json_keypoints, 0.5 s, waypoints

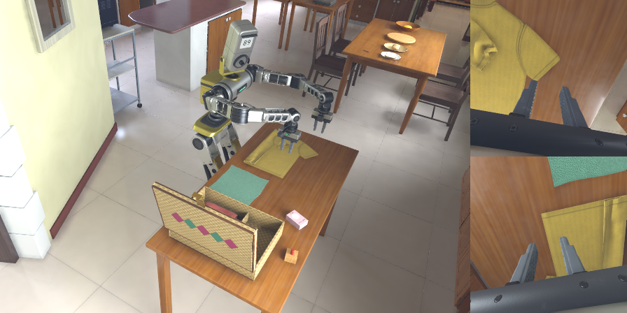R 483 -155 183, 0 0 -100, -100 0 0, 36. L 565 143 183, 1 0 -100, 100 0 1, 36. Base. Camera 934 -1698 1287, -35 72 -60, 87 49 8
{"right": {"points": [482.7, -155.4, 303.3, 510.9, -155.4, 183.3, 455.0, -155.5, 183.2]}, "left": {"points": [564.2, 142.9, 302.7, 593.2, 143.0, 183.0, 537.1, 142.7, 182.5]}, "base": [0.0, 0.0, 0.000]}

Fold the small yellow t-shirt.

{"right": {"points": [483.8, -157.8, 268.7, 513.4, -157.8, 148.8, 454.5, -157.8, 148.7]}, "left": {"points": [562.9, 143.0, 265.1, 592.4, 139.4, 145.1, 533.6, 145.3, 145.0]}}
